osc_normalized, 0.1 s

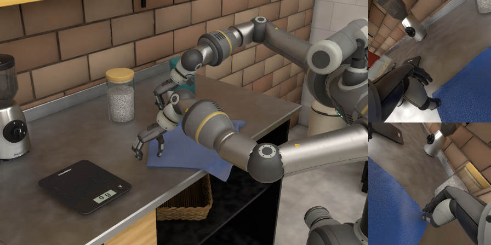R 767 -285 457, 0 0 -100, 100 -2 0, 0, tips 12 29 104, 18 39 105, 3 38 105, -10 38 102, -24 40 92. L 816 -25 432, 0 0 -100, -100 5 0, 41, tips 13 -13 105, 18 -66 105, 3 -66 105, -11 -66 102, -23 -68 92. Camera 794 1092 1093, -6 -89 -45, -100 7 1

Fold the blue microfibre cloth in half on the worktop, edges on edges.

[0.000, 0.000, 0.000, 0.000, 0.000, 0.000, 1.00, 0.000, 0.000, 0.000, 0.000, 0.000, 0.000, 0.000, 0.000, 0.000, 0.000, 0.000, 0.000, 0.000, 0.000, 0.000, 0.000, 0.000, -0.042, 0.008, 0.009, 0.009, 0.22, 0.000, 0.000, 0.000, 0.000, 0.000, 0.000, 0.000, 0.000, 0.000, 0.000, 0.006, 0.000, 0.000, 0.007, 0.000]
